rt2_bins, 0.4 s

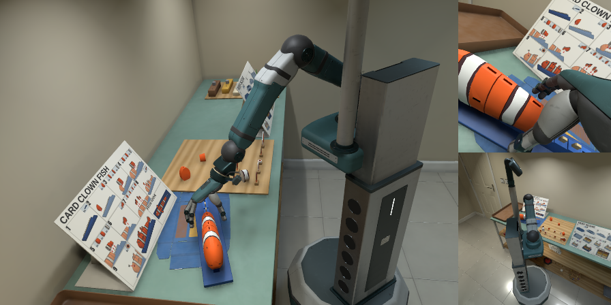R 38 649 904, -25 9 -96, 35 94 -1, 90, tips 16 -6 124, 24 99 126, 6 99 125. Base. Camera -724 915 1637, 77 -37 -52, -48 -87 -9

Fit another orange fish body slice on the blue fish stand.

0 133 127 148 128 125 130 17 128 128 128 128 128 128 128 128 128 128 128 128
